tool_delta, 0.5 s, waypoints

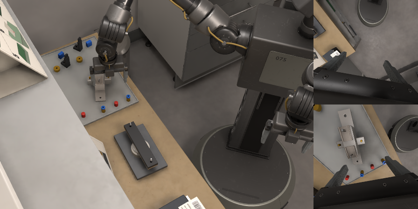R -112 1408 1088, 0 100 0, 99 0 17, 110. L 435 1160 680, 0 100 0, 97 0 -25, 110. Base. Camera 1502, 4 82 57, 100 -5 0

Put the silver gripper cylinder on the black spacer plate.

R561465496500500506500 L500500500 B500500500
